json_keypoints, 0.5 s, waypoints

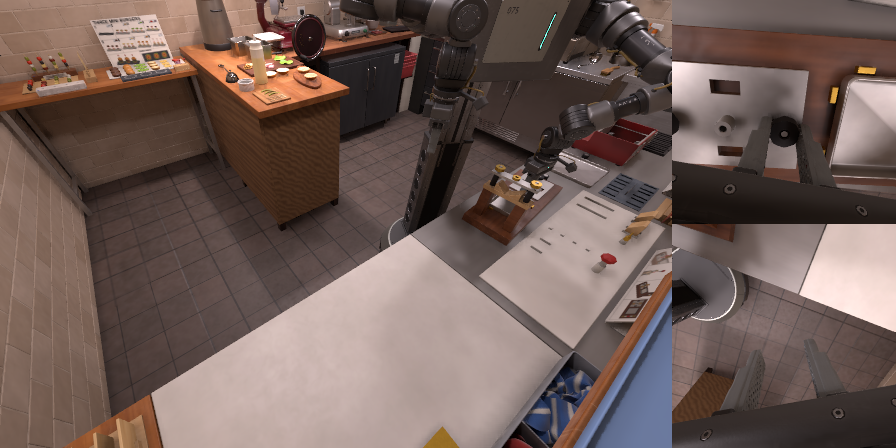R 431 -350 1183, 0 0 -100, 89 -45 0, 42. L 333 128 917, 0 0 -100, 42 -91 0, 26. Base. Camera 1112 -696 1580, -70 8 -71, 10 99 0
{"right": {"points": [430.7, -350.3, 1302.6, 403.4, -336.3, 1182.6, 458.5, -363.7, 1182.6]}, "left": {"points": [332.9, 128.0, 1037.0, 342.4, 106.5, 917.1, 323.0, 148.7, 917.0]}, "base": [0.0, 0.0, 0.000]}

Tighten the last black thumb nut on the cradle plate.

{"right": {"points": [431.6, -350.7, 1302.1, 404.2, -336.6, 1182.1, 459.3, -364.0, 1182.1]}, "left": {"points": [334.8, 126.8, 1036.8, 327.5, 119.5, 916.8, 341.0, 134.3, 916.7]}, "base": [-0.1, 0.0, 0.000]}
